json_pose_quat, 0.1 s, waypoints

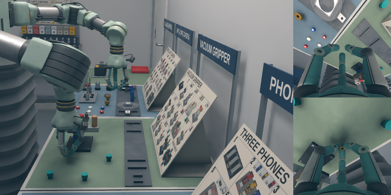R 331 -85 34, 0 0 -100, -97 -26 0, 7, tips 0 -11 146, 11 6 146, -9 6 146. L 483 326 151, 0 0 -100, 93 -37 0, 17, tips 0 17 147, 14 -8 147, -15 -8 146. Base. Camera 504 -1087 523, 8 96 -28, 100 -7 4
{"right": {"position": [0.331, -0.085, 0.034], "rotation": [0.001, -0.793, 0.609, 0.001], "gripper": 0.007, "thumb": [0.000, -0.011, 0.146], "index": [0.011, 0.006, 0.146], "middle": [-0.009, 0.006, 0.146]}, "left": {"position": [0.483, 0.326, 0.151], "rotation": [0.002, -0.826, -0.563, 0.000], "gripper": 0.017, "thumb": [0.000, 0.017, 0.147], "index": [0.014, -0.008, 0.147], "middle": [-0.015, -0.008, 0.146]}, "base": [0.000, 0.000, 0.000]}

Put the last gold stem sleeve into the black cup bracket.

{"right": {"position": [0.332, -0.081, 0.071], "rotation": [0.000, -0.792, 0.611, -0.002], "gripper": 0.000, "thumb": [0.000, -0.001, 0.141], "index": [-0.002, -0.001, 0.139], "middle": [0.004, -0.002, 0.138]}, "left": {"position": [0.483, 0.326, 0.150], "thumb": [0.000, 0.016, 0.147]}}
